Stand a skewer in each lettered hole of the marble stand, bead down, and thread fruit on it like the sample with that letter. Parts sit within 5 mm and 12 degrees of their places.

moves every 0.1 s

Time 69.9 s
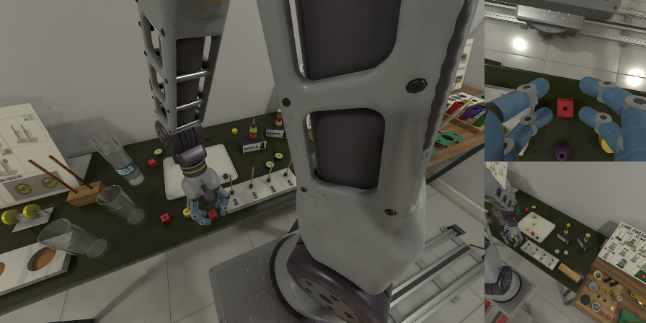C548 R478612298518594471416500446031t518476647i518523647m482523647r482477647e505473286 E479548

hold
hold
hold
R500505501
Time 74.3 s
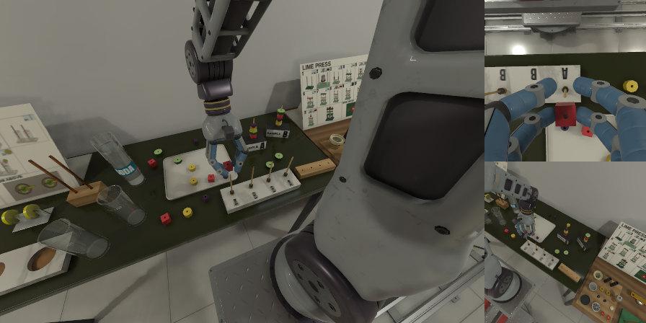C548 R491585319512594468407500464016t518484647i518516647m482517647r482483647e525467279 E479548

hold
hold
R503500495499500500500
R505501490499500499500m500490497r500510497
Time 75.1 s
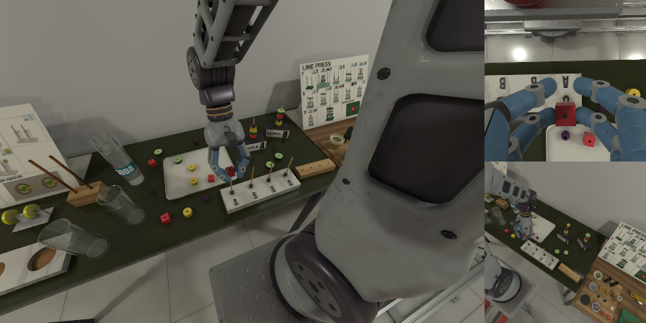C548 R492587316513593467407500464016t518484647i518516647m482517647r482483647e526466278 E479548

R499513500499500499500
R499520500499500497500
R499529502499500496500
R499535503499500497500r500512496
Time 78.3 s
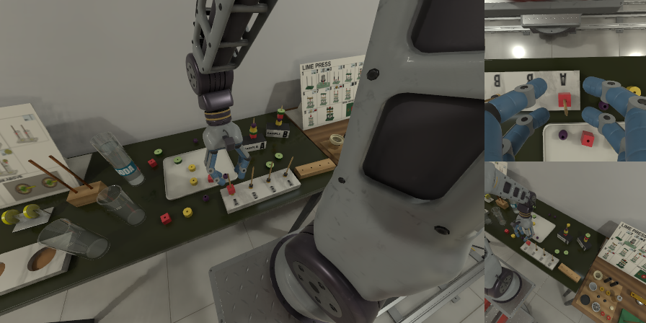C548 R491589316512594468407500464037t518474647i518527647m482526646r482474646e524467279 E479548

R495470505499497500500
R490485509499492500500
R486498512500488500500
R483509515500485499500
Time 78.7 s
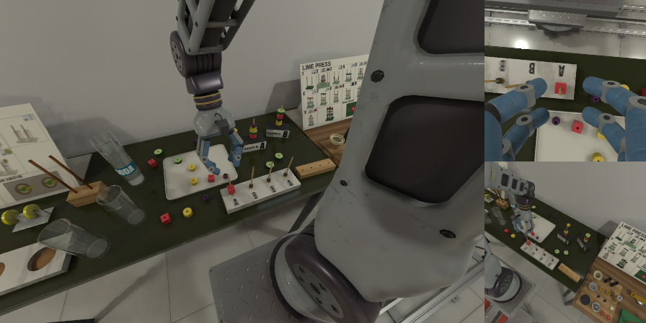C548 R487582320516594470413500452037t518474647i518527647m482526646r482474646e524467278 E479548

R481514518500483499500
R480517519500482500500
R480516517500482501500
R480517516500482500500
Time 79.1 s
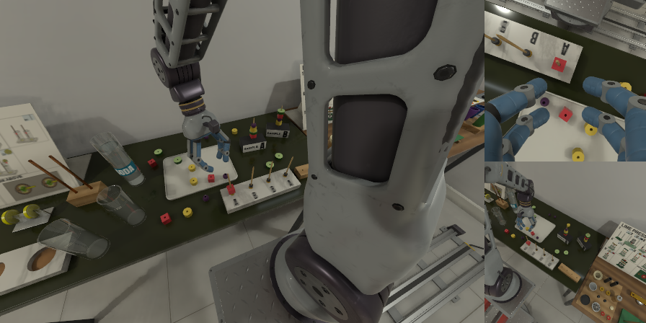C548 R478589328524594475429500430037t518474647i518527647m482526646r482474646e514471288 E479548

R480518516500483500500
R480518517500482500500
R481517518500482501500
R479517518501482501500
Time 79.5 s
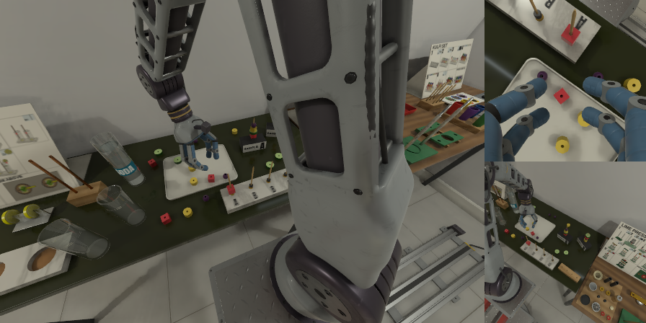C548 R471596335529594481447499415037t518474647i518527647m482526646r482474646e503476295 E479548

R478516518501482500500
R477515518500482500500
R477515518500483500500
R478517518501482501500
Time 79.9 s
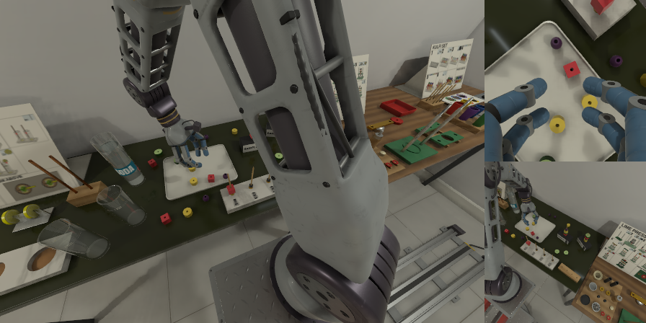C548 R460603344534594491474500403037t518474647i518527647m482526646r482474646e494483301 E479548

R480520516501483501500
R484522513500487500500
R489523510500491500500
R495518506500495501500
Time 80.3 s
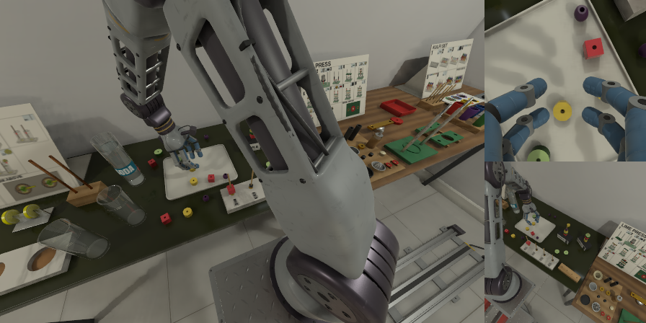C548 R454613350534594497492499400037t518474647i518527647m482526646r482474646e486489306 E479548

R499511502
R500505500
R500502500501500500500
R500500500
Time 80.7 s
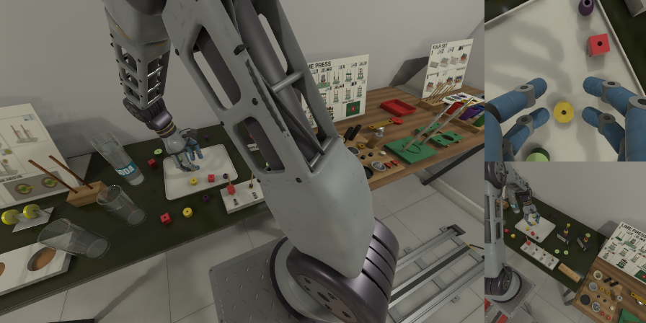C548 R454615350534594497493500400037t518474647i518527647m482526646r482474646e484491307 E479548

hold
hold
hold
R500503501
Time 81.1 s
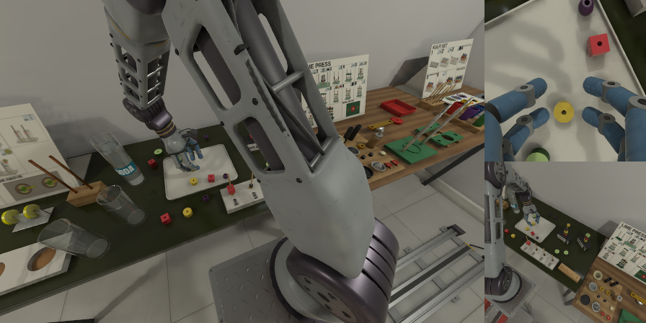C548 R454615350534594498493500400037t518474647i518527647m482526646r482474646e484491307 E479548

R499508501500501500500
R498513502500502500500
R498515502500502500500
R498513501
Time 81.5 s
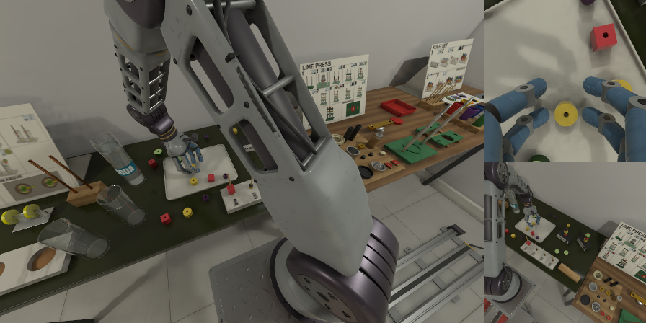C548 R453620351534594497491500400037t518474647i518527647m482526646r482474646e482494309 E479548

R498508500
R499504500
hold
hold
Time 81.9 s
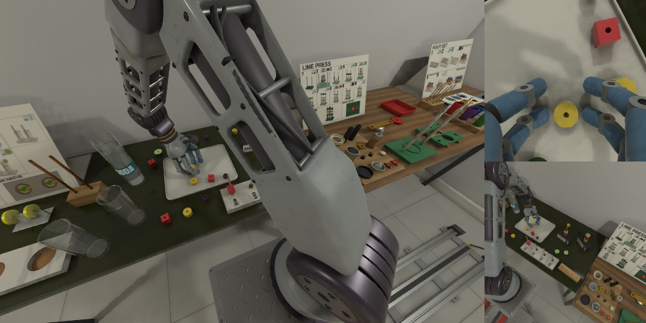C548 R453622351534594497490500400037t518474647i518527647m482526646r482474646e481495310 E479548

hold
hold
Rt500504500i500497500m500497500r500503500
Rt500505500i500495500m500496500r500505500
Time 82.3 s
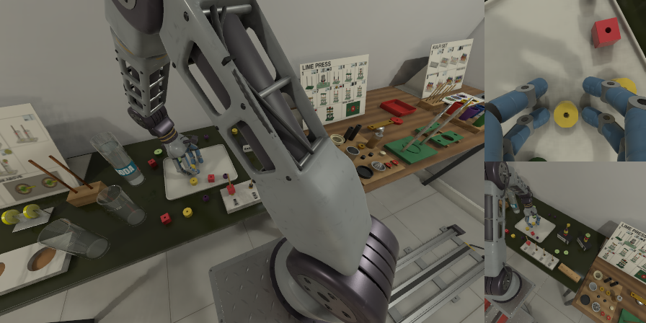C548 R453622351534594497490500400036t518475647i518526647m482526646r482474646e481495310 E479548

Rt500505500i500495500m500496500
Rt500505500i500495500m500496500r500505500
Rt500504500i500495500m500496500r500505500
Rm500496500
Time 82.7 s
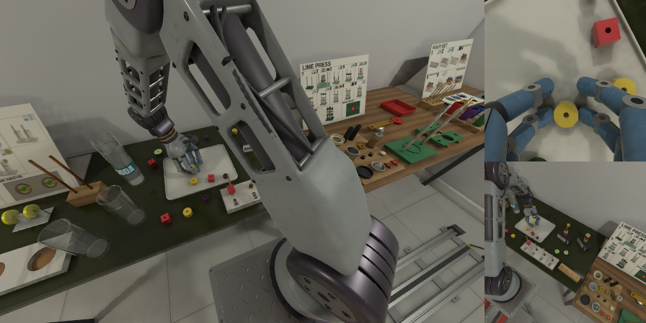C548 R453622351534594497490500400023t518481647i518520647m482521646r482480647e481495310 E479548

Rt500503499i500496499m500496499r500504499
Rt500504499i500495498m500494498r500506498
R500497500t500499500i500499500m500497500r500502500
R500491500t500498501i500501501
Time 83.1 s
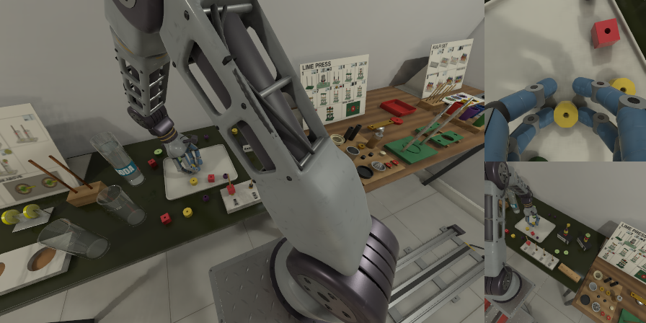C548 R453621351534594497490500400016t518484646i518516646m482520647r482481647e481495310 E479548

R502481499m500496500r500502500
R504470497r500503499
R510465494r500504499
R519467491500499500500m500496499
